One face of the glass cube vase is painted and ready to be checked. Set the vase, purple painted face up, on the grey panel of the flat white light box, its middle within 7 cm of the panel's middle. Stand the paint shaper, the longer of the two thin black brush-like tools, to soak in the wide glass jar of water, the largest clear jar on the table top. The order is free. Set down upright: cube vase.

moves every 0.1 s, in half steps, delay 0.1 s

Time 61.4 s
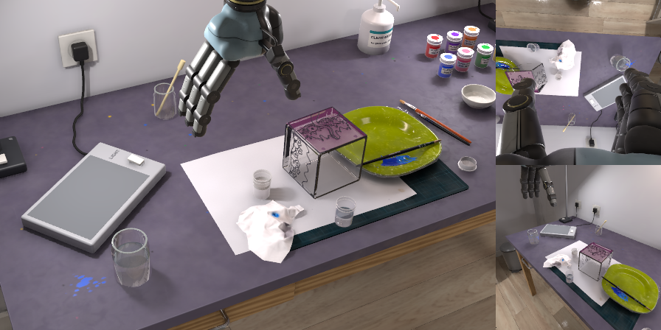C540 R501659485500600500410501457152t500408676i530590678m500590678r470590678e559524409

hold
R504502502t500503500i500497500m500497500r500497500
R507504509t500505500i500495500m500495500r500495500
R514508518
R521512526500498500500t500504500i500496500m500496500r500496500
R530520536t500501500i500501500m500501500r500501500
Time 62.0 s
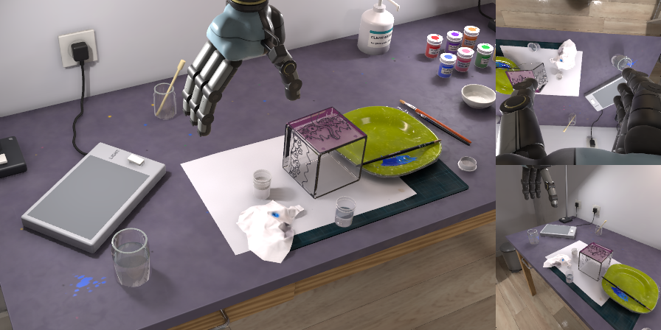C540 R502659487501600500410501457150t500412676i530585678m500585678r470585678e559525410

R535526546500498500500t500505502i500497501m500497501r500497501
R544532557500498500500t500500499i500499500m500499500r500499500
R551536570500496500500t500501500i500499500m500499500r500499500
R556538575500496500500t500508502i500496501m500496501r500496501
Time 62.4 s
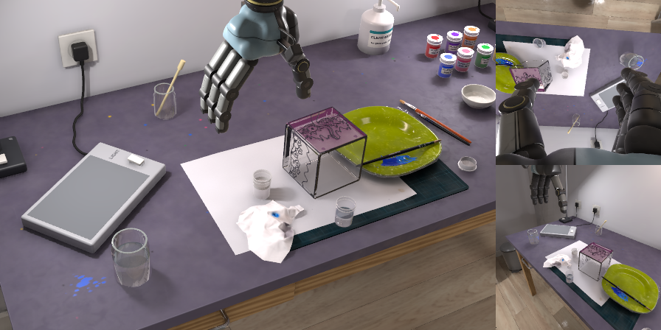C540 R509664496501600500410501456145t500415677i530583679m500583679r470583679e561529417

R554536574502496500500t500500499i500500499m500500499r500500499
R552534574502496500500t500503501i500499500m500499500r500499500
R552534576t500507502i500497501m500497501r500497501
R554536578502498500500t500498499i500501500m500501500r500501500
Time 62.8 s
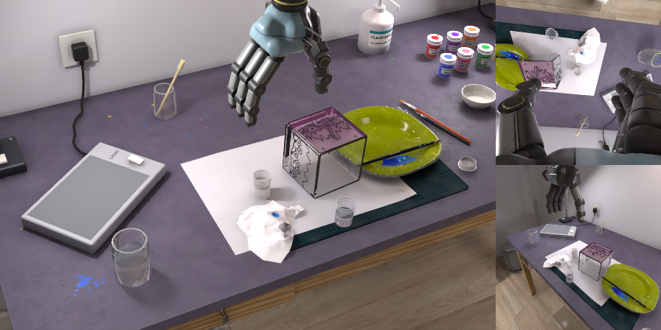C540 R520672511501600500412500453141t500418677i530582679m500582679r470582679e566538427

R554536578502496500500i500501499m500501499r500501499
R556534577502496500500
R556536577502496500500
R550542574502496500500
